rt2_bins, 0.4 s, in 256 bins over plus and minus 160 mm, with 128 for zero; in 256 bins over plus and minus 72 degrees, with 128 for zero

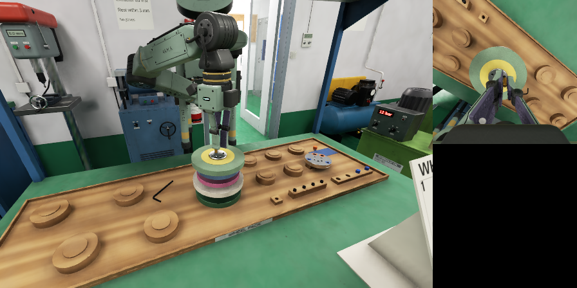R 722 9 193, 0 0 -100, 79 -61 0, 7. Base. Camera 1175 -23 418, -89 6 -45, 7 100 -1

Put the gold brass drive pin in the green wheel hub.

0 127 127 125 128 128 127 255 128 128 128
